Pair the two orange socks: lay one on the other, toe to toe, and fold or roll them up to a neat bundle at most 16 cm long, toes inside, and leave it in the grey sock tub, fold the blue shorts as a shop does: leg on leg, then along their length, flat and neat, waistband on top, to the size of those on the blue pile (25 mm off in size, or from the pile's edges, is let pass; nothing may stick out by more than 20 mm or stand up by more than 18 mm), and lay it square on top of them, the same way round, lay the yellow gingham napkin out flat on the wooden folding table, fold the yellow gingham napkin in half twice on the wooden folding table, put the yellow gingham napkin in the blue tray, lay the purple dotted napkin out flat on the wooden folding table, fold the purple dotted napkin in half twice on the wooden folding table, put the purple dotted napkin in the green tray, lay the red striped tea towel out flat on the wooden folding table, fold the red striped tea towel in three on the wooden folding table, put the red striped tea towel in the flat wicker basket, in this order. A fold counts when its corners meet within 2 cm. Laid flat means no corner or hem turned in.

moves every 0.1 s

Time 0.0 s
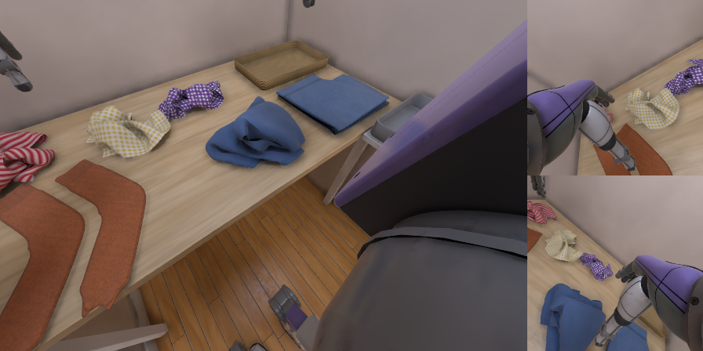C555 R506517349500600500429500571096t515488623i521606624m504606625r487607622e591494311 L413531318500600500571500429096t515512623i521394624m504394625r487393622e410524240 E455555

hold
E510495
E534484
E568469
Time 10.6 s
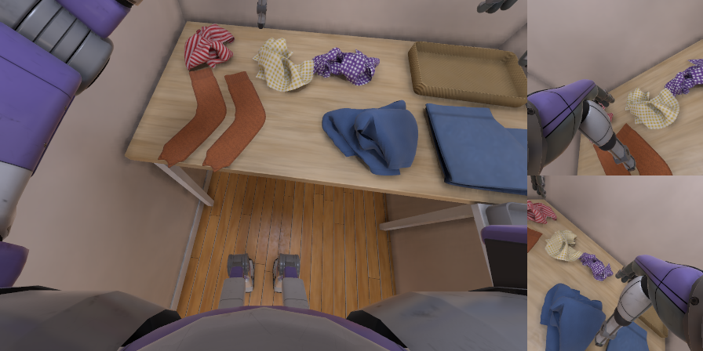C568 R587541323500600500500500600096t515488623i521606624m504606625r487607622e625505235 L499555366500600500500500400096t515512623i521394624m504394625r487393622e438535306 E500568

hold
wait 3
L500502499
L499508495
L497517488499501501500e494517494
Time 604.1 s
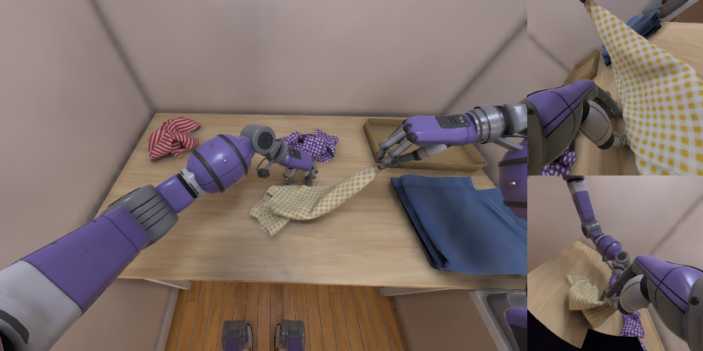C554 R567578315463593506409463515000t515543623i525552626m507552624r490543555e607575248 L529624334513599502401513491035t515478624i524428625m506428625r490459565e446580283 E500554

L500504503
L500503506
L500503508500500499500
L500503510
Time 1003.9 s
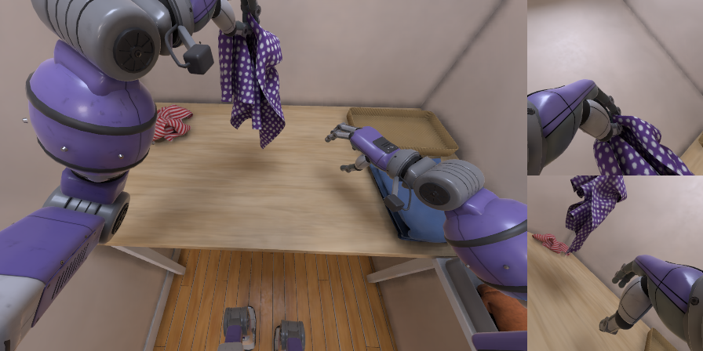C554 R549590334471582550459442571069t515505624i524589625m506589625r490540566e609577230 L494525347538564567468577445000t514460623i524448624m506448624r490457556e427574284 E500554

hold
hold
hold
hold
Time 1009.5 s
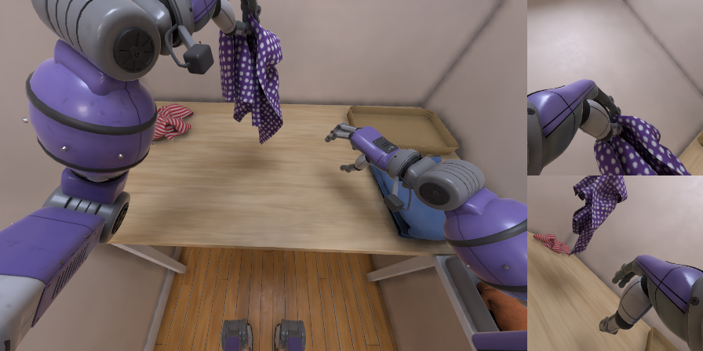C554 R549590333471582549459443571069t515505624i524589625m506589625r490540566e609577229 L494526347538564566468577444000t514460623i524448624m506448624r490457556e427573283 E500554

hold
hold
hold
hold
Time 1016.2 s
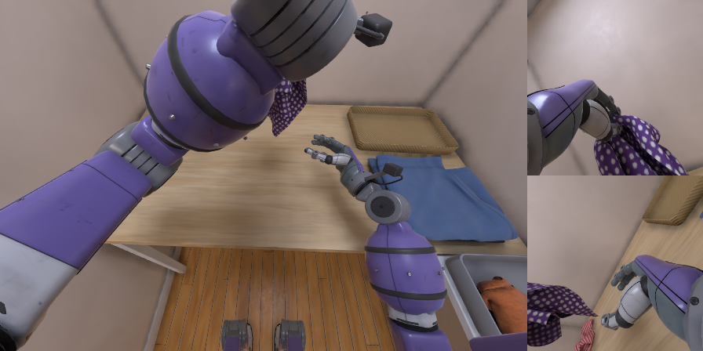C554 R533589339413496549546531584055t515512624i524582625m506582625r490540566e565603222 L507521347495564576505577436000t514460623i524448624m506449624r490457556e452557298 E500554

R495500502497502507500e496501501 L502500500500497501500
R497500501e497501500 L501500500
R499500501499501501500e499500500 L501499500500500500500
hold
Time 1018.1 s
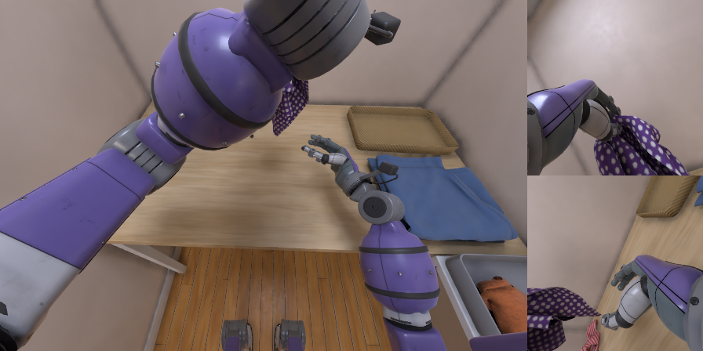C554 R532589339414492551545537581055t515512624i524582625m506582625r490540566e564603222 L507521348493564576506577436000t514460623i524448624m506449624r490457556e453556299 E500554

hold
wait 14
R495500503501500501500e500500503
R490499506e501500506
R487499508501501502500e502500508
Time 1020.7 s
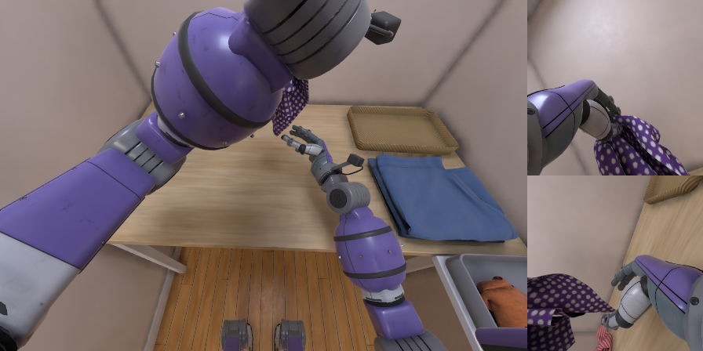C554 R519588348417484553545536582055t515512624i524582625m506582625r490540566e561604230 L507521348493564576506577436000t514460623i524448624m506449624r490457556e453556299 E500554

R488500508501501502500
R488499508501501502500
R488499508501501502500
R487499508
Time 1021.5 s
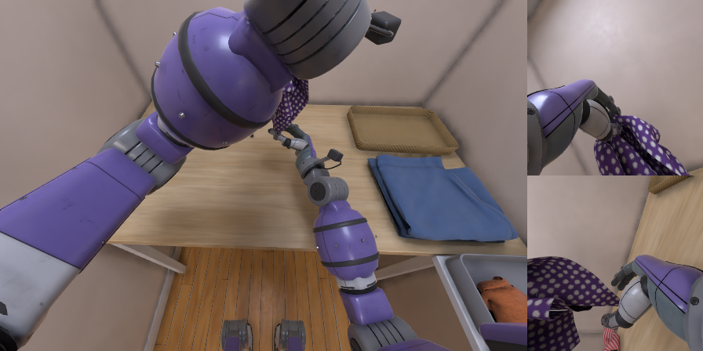C554 R511587353419479554545536582055t515512624i524582625m506582625r490540566e551604235 L507521348493564576506577436000t514460623i524448624m506449624r490457556e453556299 E500554

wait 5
Rt500502500i500498500m500498500
Rt500505500i500495500m500495500
Rt500505500i500495500
Rt500504500i500495500m500495500
Rt500504500i500495500m500496500
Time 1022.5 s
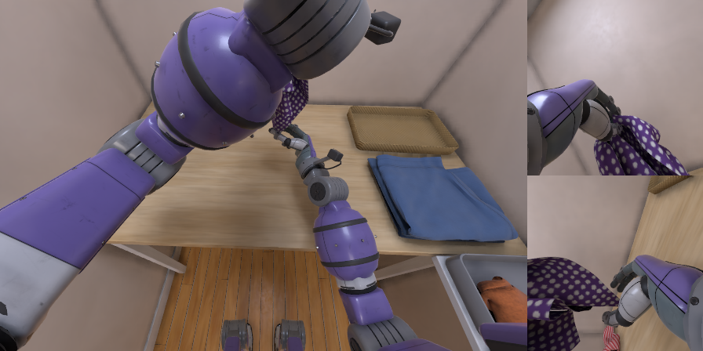C554 R511587353419480554545536581044t515517624i524577626m506576625r490540566e551604235 L507521348493564576506577436000t514460623i524448624m506449624r490457556e453556299 E500554

Rt500504500i500495500m500496500
Rt500504500i500495500m500496500
Rt500504500i500495500m500496500
Rt500504500i500495500m500496500
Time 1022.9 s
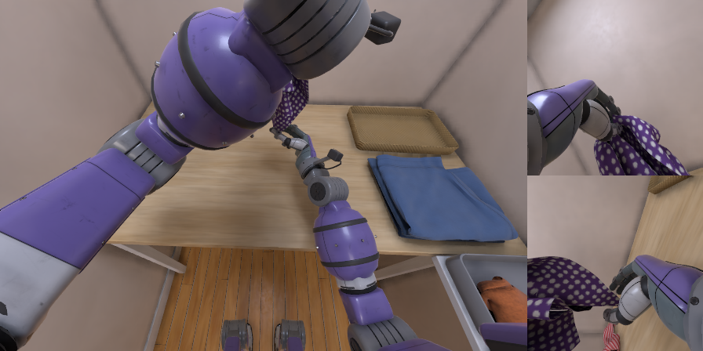C554 R511587353419480554545536581034t515522624i524570626m506571625r490540566e551604235 L507521348493564576506577436000t514460623i524448624m506449624r490457556e453556299 E500554

Rt500504500i500495500m500496500
Rt500504500i500494500m500496500
Rt500504500i500494500m500496500
Rt500504500i500494500m500496500
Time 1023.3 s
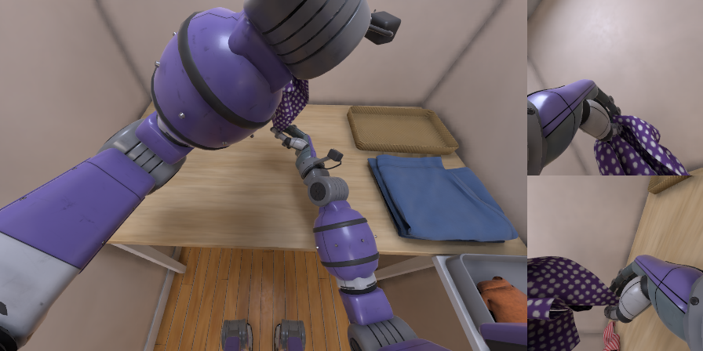C554 R511587353419480554545536581023t515526624i524563626m506566625r490540566e551604235 L507521348493564576506577436000t514460623i524448624m506449624r490457556e453556299 E500554

Rt500505500i500494500m500496500
Rt499505500i500494500m500496500
Rt499504500i500494500m500496500
Rt500505500i500494500m500496500
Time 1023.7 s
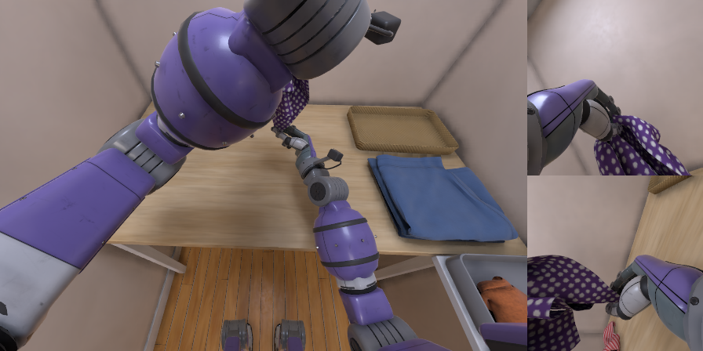C554 R511587353419480554545536581011t515532624i524555626m506561625r490540566e551604235 L507521348493564576506577436000t514460623i524448624m506449624r490457556e453556299 E500554

Rt500505500i500495499m500496500
Rt500505500m500496500
Rt500505500i500495499m500495500
Rt500505500m500495500
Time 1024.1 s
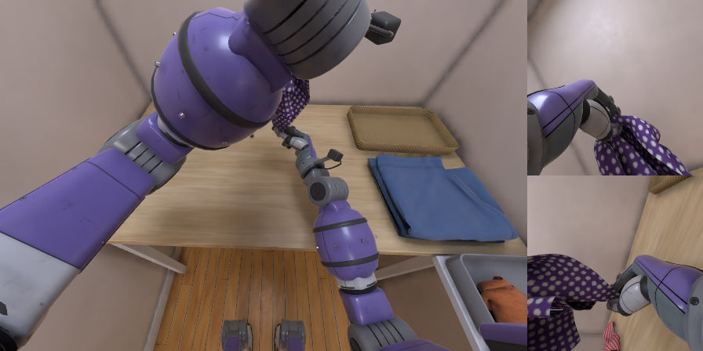C554 R511587353419480554545536581000t515538625i524550625m506556625r490540566e551604235 L507521348493564576506577436000t514460623i524448624m506449624r490457556e453556299 E500554

Rt500506500m500495500
Rt500507499m500495500
Rt501508499m500494500
Rt501506498i498496499m500498499
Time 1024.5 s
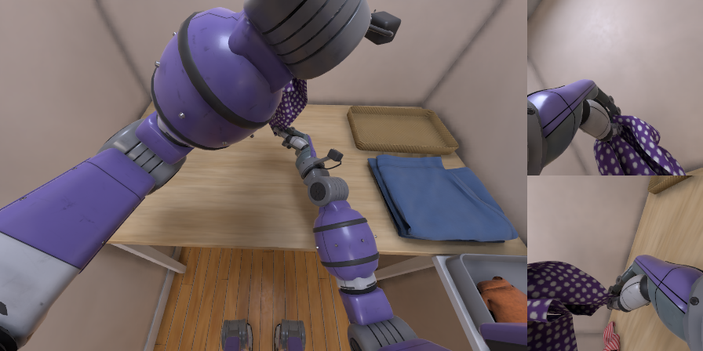C554 R511587353419480554545536581000t514539626i525549625m507552627r490540566e551604235 L507521348493564576506577436000t514460623i524448624m506449624r490457556e453556299 E500554

Rt501513496i497493498m499495497r500500499
Rt502520493i496490496m499491495r500500497
Rt503523492i496489496m499490495
Rr500500497
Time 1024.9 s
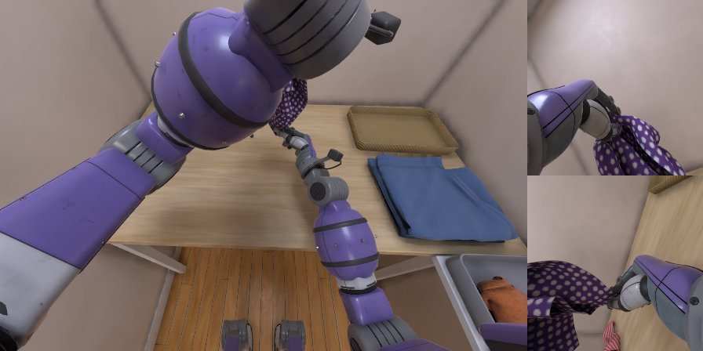C554 R511587353419480554545536581000t514540626i524549625m507551626r490540564e551604235 L507521348493564576506577436000t514460623i524448624m506449624r490457556e453556299 E500554

Rr500500497
hold
Rr500500497
hold
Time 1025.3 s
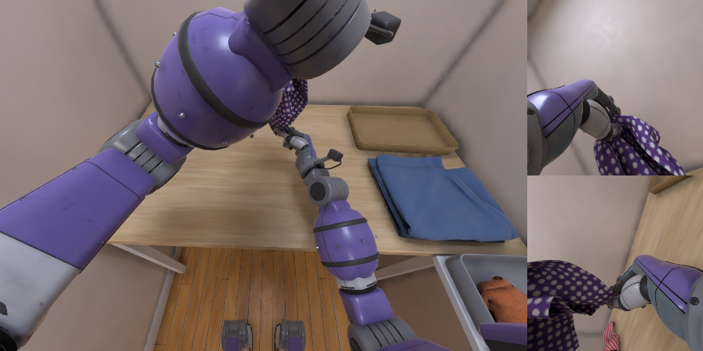C554 R511587353419480554545536581000t514540626i524549625m507552626r490540560e551604235 L507521348493564576506577436000t514460623i524448624m506449624r490457556e453556299 E500554

Rr500501497
hold
Rr500501498
Rr500501498
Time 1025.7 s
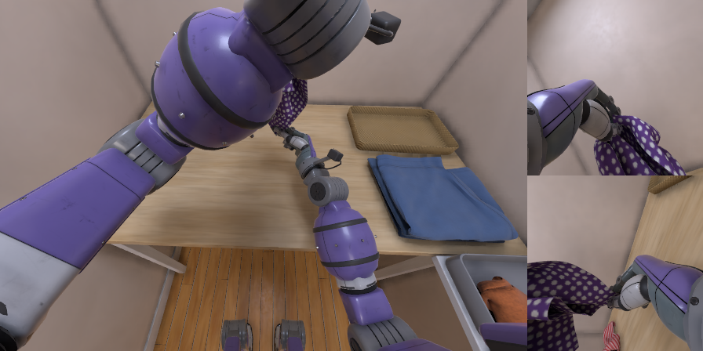C554 R511587353419480554545536581000t514540626i524549625m507552626r490542556e551604235 L507521348493564576506577436000t514460623i524448624m506449624r490457556e453556299 E500554

Rr500501499
Rr500501499
hold
hold
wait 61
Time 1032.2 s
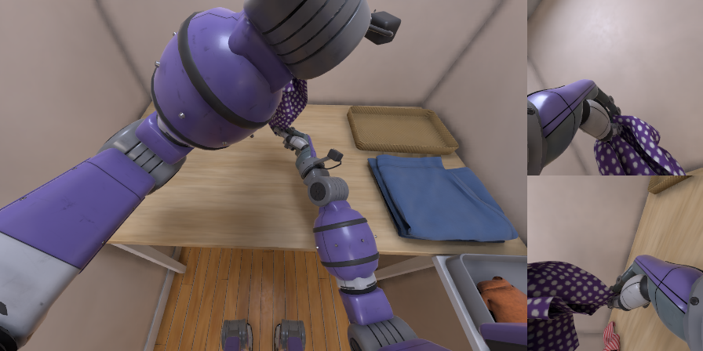C554 R511587353419480554545536581000t514540626i524549625m507552626r490543556e551604235 L507521348493564576506577436000t514460623i524448624m506449624r490457556e453556299 E500554

R505497500502500498500 L497501500
R510493500503499495500 L495502500500501500500
R515488500505499491500 L492503500500503500500
R518485500507499488500 L490503500501503500500
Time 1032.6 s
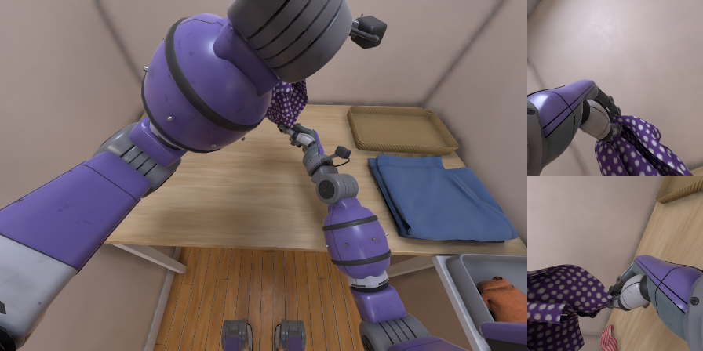C554 R515584353416484553548527584000t514540626i524549625m507552626r490543556e556604236 L505521348495564577504577436000t514460623i524448624m506449624r490457556e451557298 E500554

R520484499508499487500 L489504500501503500500
R521484499508499487500 L489504500501503500500
R521485499508499487500 L489504500501503500500
R519484499508498487500 L489503500500503500500
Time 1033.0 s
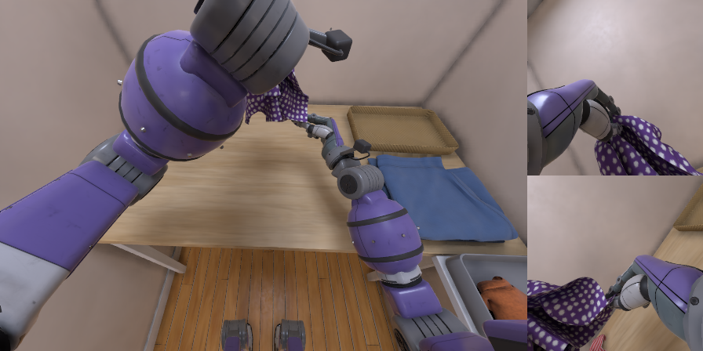C554 R524578352413495550550507587000t514540626i524549625m507552626r490543556e570601238 L500523347499563578501578437000t514460623i524448624m506449624r490457556e444561296 E500554

R517484499507498487500 L489504500500504499500
R517482500507499487500 L489505500501503499500
R515481500508499487500 L488507499501503500500e480506493
R513480499508499487500 L488508499500503500500
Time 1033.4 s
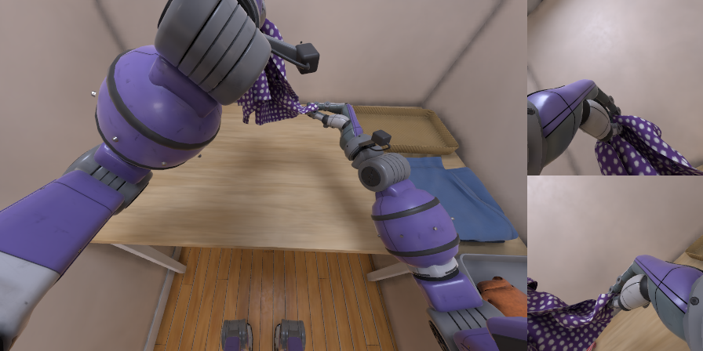C554 R531570352413507548547487587000t514540625i524549625m507552626r490543556e583596241 L495525347503562578498578438000t514460623i524448624m506449624r490457556e437564293 E500554

R512478499508499487500 L487509500500503500500
R511477499507499487500 L487510500501503500500
R509477499507498487500 L488510500501503500500
R509477499508498487500 L488510500
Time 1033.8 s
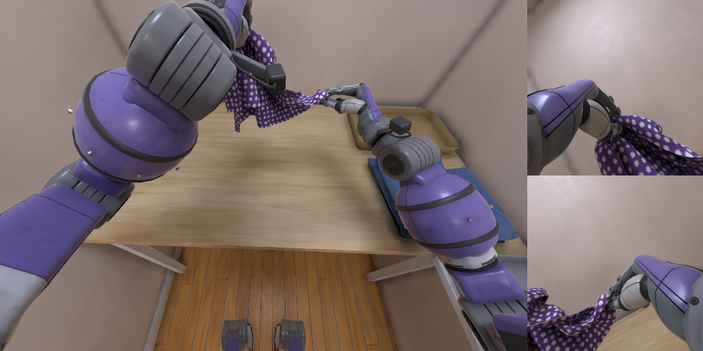C554 R536561352414519548541469586000t514540625i524549625m507552626r490543556e594589244 L490530347506562579496579439000t514460623i524448624m506449624r490457556e429567289 E500554

R510476499508499487500 L487510500500502500500
R510477499507499488500 L487510499500503500500
R508476499508499487500e524474507 L488510499501503500500
R506477498508499487500e523473506 L489510499501503500500
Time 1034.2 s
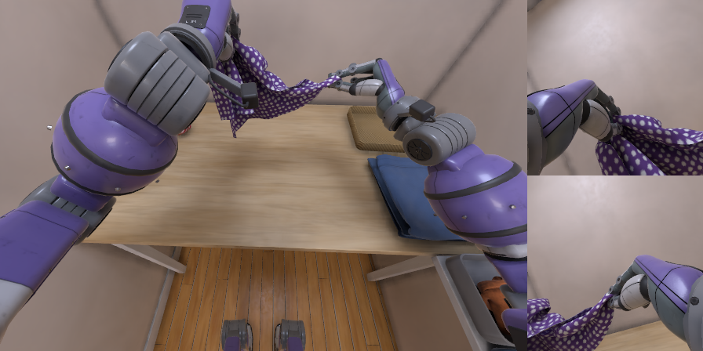C554 R539551351418529550532452581000t513540625i524549625m507552626r490543556e604579247 L485534347509561579493579439000t514460623i524448624m506449624r490457556e421570283 E500554

R503478498507498487500e518476507 L490510500500503500500
R500477499507498487500e514479509 L492511500500503500500
R496477499508499487500e510481511 L493511499501503500500
R493477498508499487500e508482511 L495511499
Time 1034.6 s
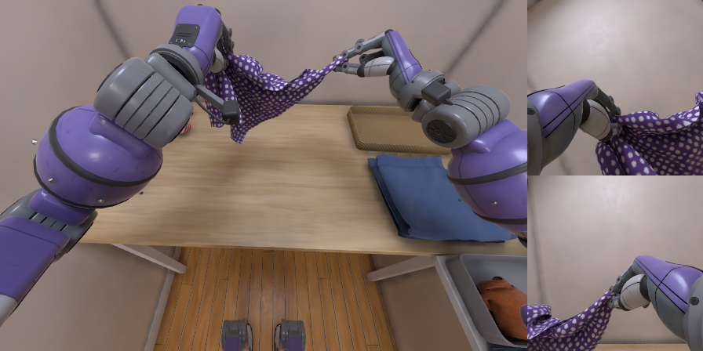C554 R539542351424539552520438576000t513540625i524549625m507552626r490543556e610570251 L482539347513560579491580440000t514460623i524448624m506449624r490457556e414572277 E500554

R493477498508499487500 L495510499500502499500
R493477499507499487500 L495511499500503500500
R493478498507498487500 L495511499501503500500
R493477498508498487500 L495511499501503500500
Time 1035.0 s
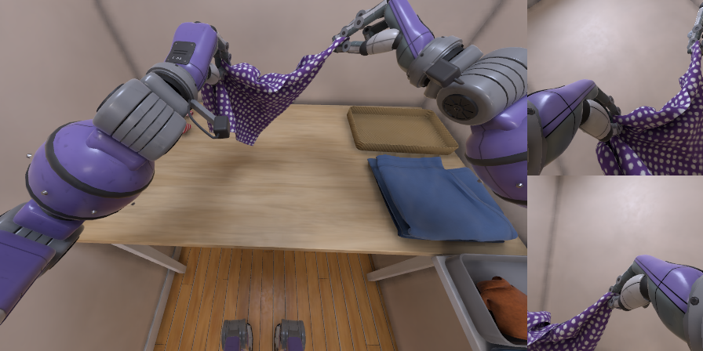C554 R536533350431547555505427568000t513540625i524549625m507552626r490543556e613562256 L480543346516560579489580441000t514460623i524448624m506449624r490457556e410574271 E500554

R493477498508499487500 L495511499501503500500e487500488
R492477498507499487500 L496511499500503500500e488499489
R489477498507499488500 L497512499500503500500e491501488
R485478498507499489500 L499511499501503500500e493502489
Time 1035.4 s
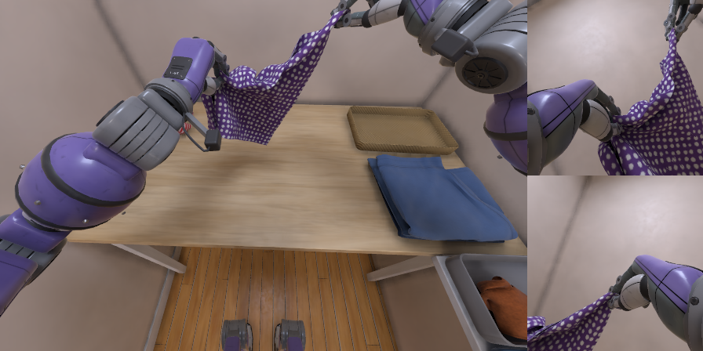C554 R532523350440553560490421560000t513540625i524549625m507552626r490543556e614554262 L479548346519559578486581442000t514460623i524448624m506449624r490457556e405574266 E500554

R481480498506499490500 L502512500501503500500
R478479498505499491500 L504512500500504499500
R476478498505499492500 L505512500500504499500
R476479499505499491500 L505512500501504500500
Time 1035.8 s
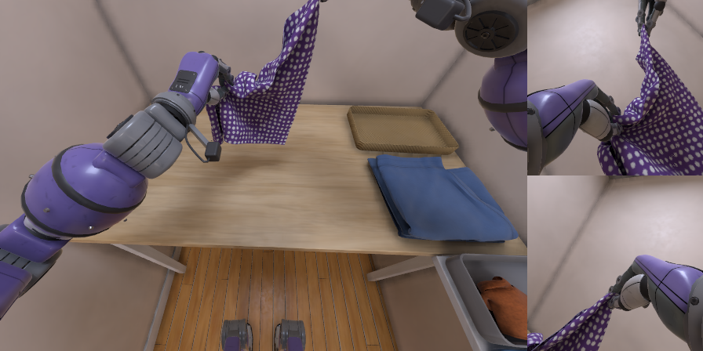C554 R523514349446556564478418553000t513540625i524549625m507552626r490543556e609550272 L480553346524558578484581444000t514460623i524448624m506449624r490457556e404576262 E500554

R476479498505499491500 L506512500501504500500
R477480498505499492500 L506511500501503500500
R481483498504499493500 L505509500500503500500
R487489499503499495500 L503506500500502500500
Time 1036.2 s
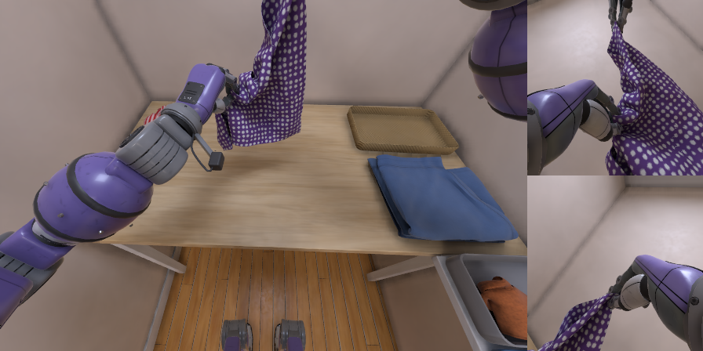C554 R514506348452557566468418548000t513540625i524549625m507552626r490543556e602544281 L483557346527558577481582446000t514460623i524448624m506449624r490457556e404578260 E500554

R493494499
hold
L500500500
hold
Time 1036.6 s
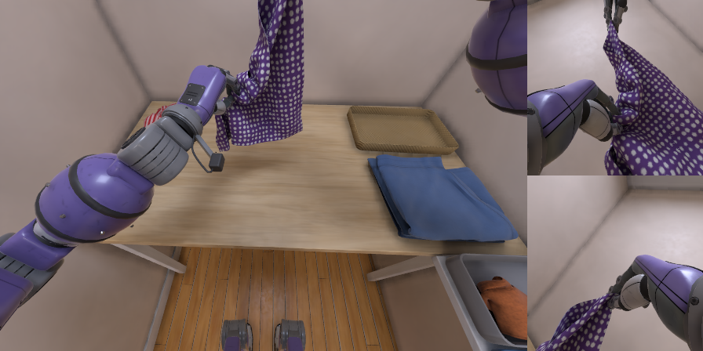C554 R513506348452557567467418547000t513540625i524549625m507552626r490543556e601543283 L483558346528558577481582446000t514460623i524448624m506449624r490457556e404578260 E500554

hold
hold
hold
hold
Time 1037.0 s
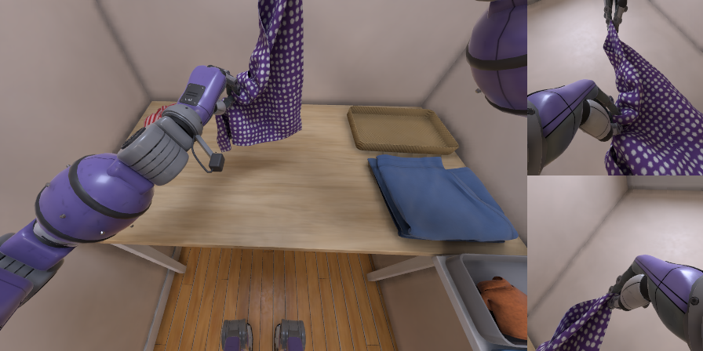C554 R513506348452557567467418547000t513540625i524549625m507552626r490543556e601543283 L483558346528558577481582446000t514460623i524448624m506449624r490457556e404578260 E500554

hold
hold
hold
hold
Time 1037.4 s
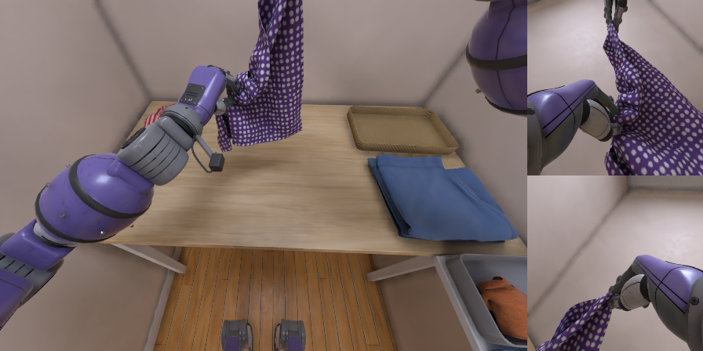C554 R513506348452557567467418547000t513540625i524549625m507552626r490543556e601543283 L483558346528558577481582446000t514460623i524448624m506449624r490457556e404578260 E500554

hold
hold
hold
hold
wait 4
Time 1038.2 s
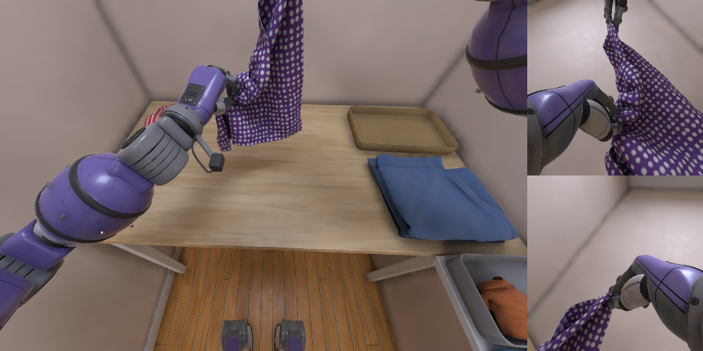C554 R513506348452557567467418547000t513540625i524549625m507552626r490543556e601543283 L483558346528558577481582446000t514460623i524448624m506449624r490457556e404578260 E500554

hold
hold
hold
hold
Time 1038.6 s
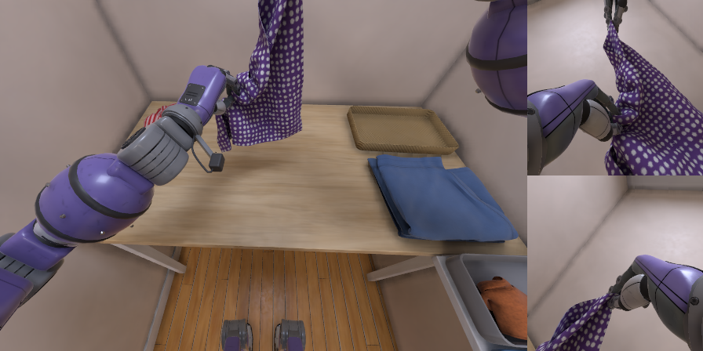C554 R513506348452557567467418547000t513540625i524549625m507552626r490543556e601543283 L483558346528558577481582446000t514460623i524448624m506449624r490457556e404578260 E500554

hold
hold
hold
hold
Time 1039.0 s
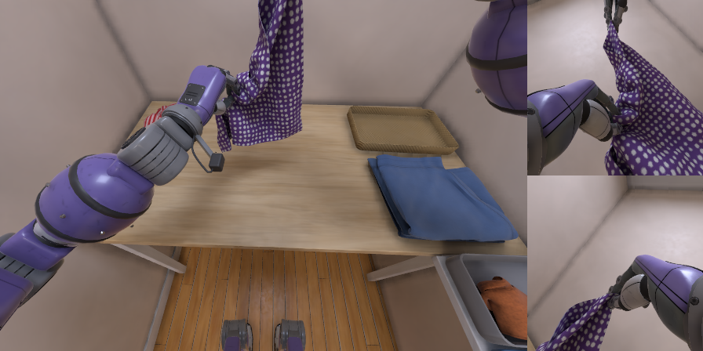C554 R513506348452557567467418547000t513540625i524549625m507552626r490543556e601543283 L483558346528558577481582446000t514460623i524448624m506449624r490457556e404578260 E500554

hold
hold
hold
hold
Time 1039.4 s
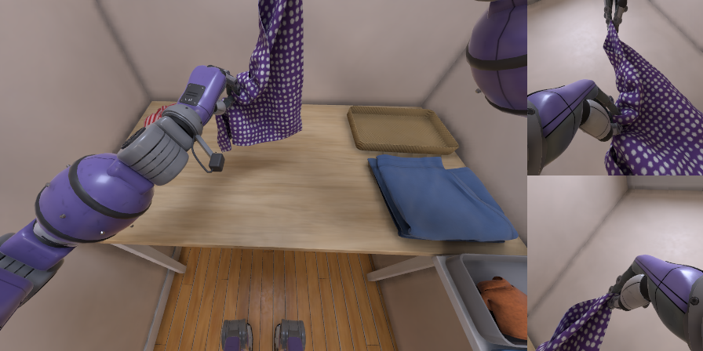C554 R513506348452557567467418547000t513540625i524549625m507552626r490543556e601543283 L483558346528558577481582446000t514460623i524448624m506449624r490457556e404578260 E500554

hold
hold
hold
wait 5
L499500499i499503499
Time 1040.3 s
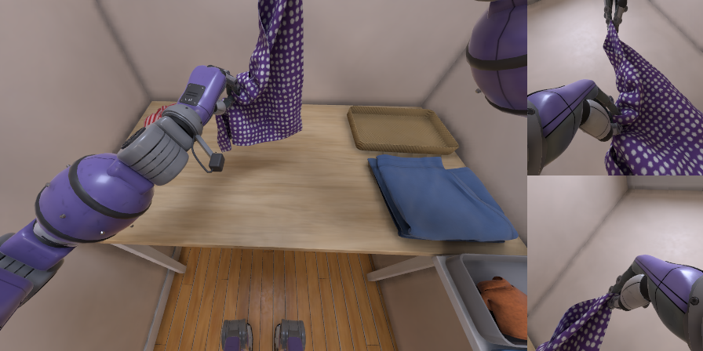C554 R513506348452557567467418547000t513540625i524549625m507552626r490543556e601543283 L483558346528558577481582446000t514460623i524448624m506449624r490457556e404578260 E500554

L498500498t502496499i499498501m501498500r500500502
L497499496t501512501i500484502m501484502r500501505
L496499495t500526502i501478502m500477502r500502508
L496499495t500527501i500476500m500475501r500501505
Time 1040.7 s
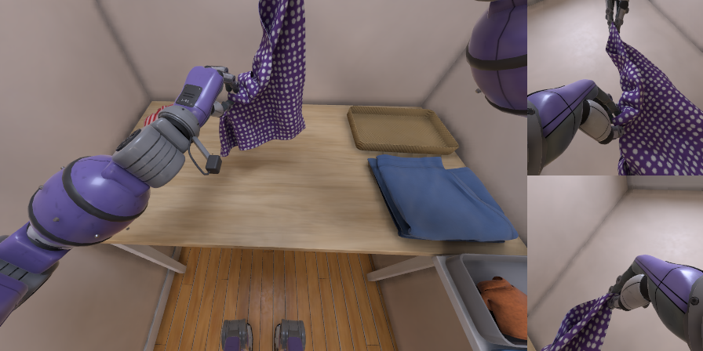C554 R513506348452557567467418547000t513540625i524549625m507552626r490543556e601543283 L482557344527558577481582446023t515471624i524433626m506434626r490459561e403577258 E500554

L497499495t500517500r500501505
L496499495
L496499494
L495499494500500498500
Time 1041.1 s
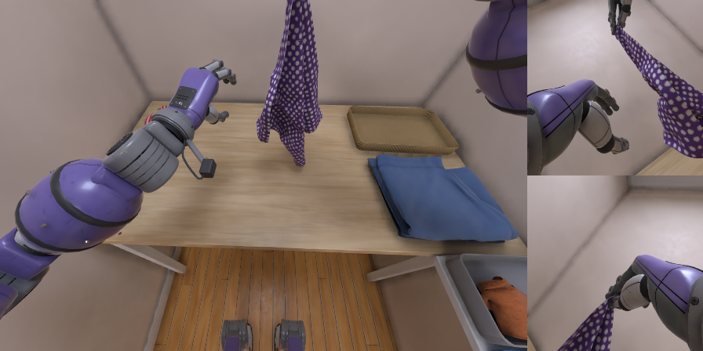C554 R513506348452557567467418547000t513540625i524549625m507552626r490543556e601543283 L480557342528558577481582446055t515488624i523419625m506419626r490460566e401577256 E500554

L494500494499499496500
L493503493497499493500
L491505492495498490500e494501486
L490507491494498488500
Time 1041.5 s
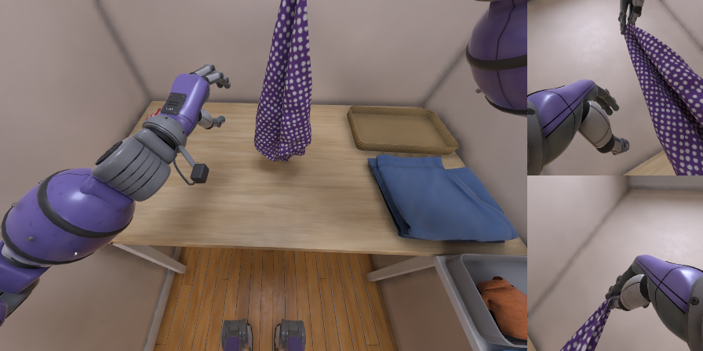C554 R513506348452557567467418547000t513540625i524549625m507552626r490543556e601543283 L477558339532558575490581442055t515488624i523418625m506419626r490460566e399577251 E500554

L489507491494497487500
L489508490494497486500
L489508491494497486500
L491508491494498486500
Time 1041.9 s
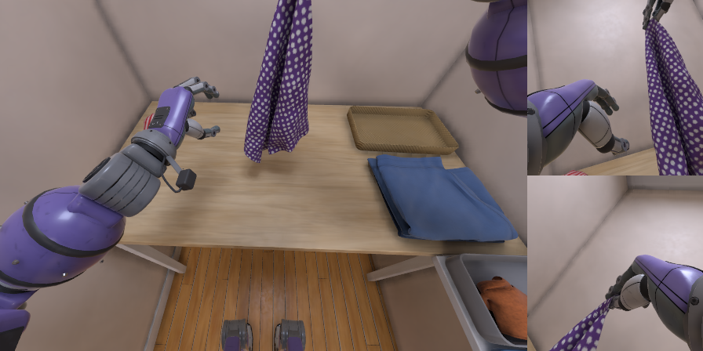C554 R513506348452557567467418547000t513540625i524549625m507552626r490543556e601543283 L473561334541557571508576435055t515488624i523418625m506419626r490460566e398580242 E500554

L492507492494498486500
L494507494493497486500
L496507496493497486500
L498507497494497487500
